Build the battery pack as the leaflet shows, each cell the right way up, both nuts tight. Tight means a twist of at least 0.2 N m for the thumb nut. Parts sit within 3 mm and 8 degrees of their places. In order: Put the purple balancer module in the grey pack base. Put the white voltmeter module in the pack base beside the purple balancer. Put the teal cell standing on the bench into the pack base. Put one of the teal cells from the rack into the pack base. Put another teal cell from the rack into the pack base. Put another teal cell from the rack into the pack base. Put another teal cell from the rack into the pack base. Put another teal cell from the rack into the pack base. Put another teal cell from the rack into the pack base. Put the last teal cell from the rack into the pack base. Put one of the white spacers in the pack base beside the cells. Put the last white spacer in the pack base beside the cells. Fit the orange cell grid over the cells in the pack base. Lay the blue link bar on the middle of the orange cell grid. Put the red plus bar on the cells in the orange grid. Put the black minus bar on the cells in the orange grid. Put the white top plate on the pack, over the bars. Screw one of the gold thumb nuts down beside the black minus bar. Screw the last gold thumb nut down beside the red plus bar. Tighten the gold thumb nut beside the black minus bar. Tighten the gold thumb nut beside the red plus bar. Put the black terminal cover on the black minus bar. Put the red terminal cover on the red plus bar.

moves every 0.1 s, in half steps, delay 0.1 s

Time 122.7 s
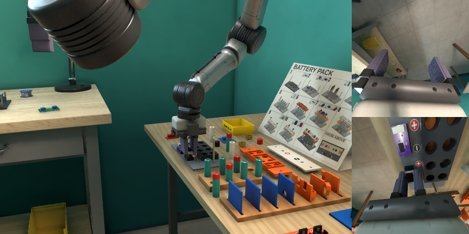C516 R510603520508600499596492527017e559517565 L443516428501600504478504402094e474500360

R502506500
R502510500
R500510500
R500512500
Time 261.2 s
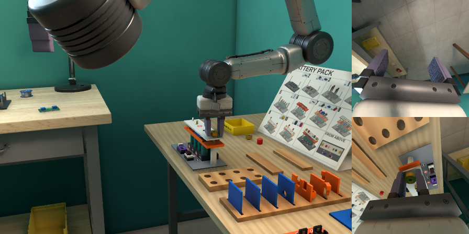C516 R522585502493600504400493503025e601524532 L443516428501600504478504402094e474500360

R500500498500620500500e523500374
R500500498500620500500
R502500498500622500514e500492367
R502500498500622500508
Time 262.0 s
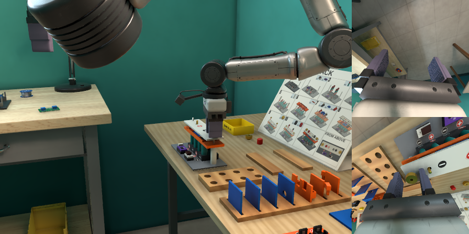C516 R522585509503600507495493600039e603522485 L443515428501600504478504402094e474500360

hold
hold
hold
R500500500500452500500e515510558
R498500500500402500500
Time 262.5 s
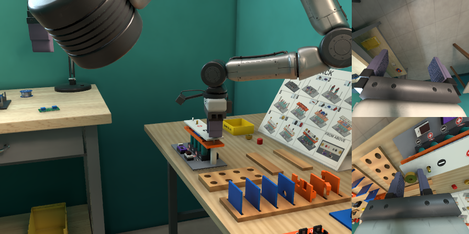C516 R522585510503600507498493600033e603522484 L443516428501600504478504402094e474500360

R501500504502382500500e516514634
R500500502500382500500
R500500500500382500500e492502635
R500500500498382500500
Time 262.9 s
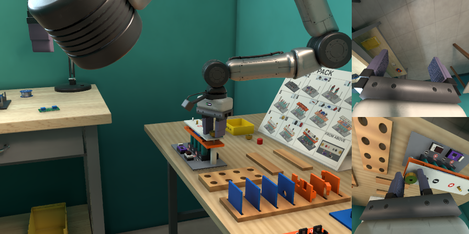C516 R520585505496600508422492562033e606525509 L443516428501600504478504402094e474500360

R502500502498380500500
R500500502498380500500e460490619
R500500500500382500500
R500500502500384500500
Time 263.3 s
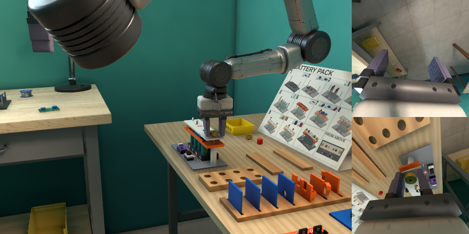C516 R523585501492600502402492480033e601523535 L443516428501600504478504402094e474500360

R500500500500382498500e439482590
R498500500500382498500
R498500502498382500500
R500500500498382500500
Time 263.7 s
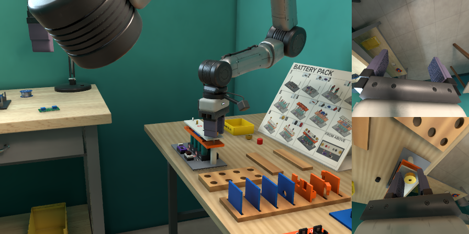C516 R527586500493600496453493412033e589520554 L443516428501600504478504402094e474500360

R500500500500382500500
R498500500500384500500
R500500500500382498500
R500498500500382498500
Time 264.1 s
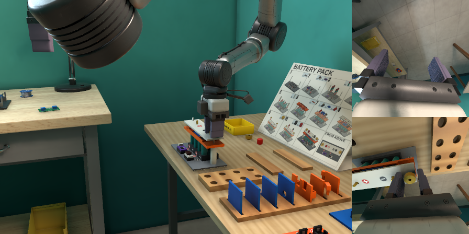C516 R531586504499600492537493407033e577516565 L443516428501600504478504402094e474500360

R500498500498382500500
R500500500498382500500e441478531
R500500500500382500500
R498500500500384500500
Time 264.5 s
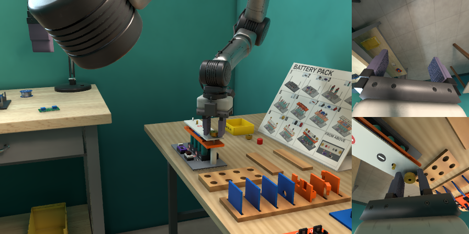C516 R531586508506600494595493469033e564511572 L443516428501600504478504402094e474500360

R500500500500384500500
R500500500500382500486
R500500500500382500500
R500500500500398498500
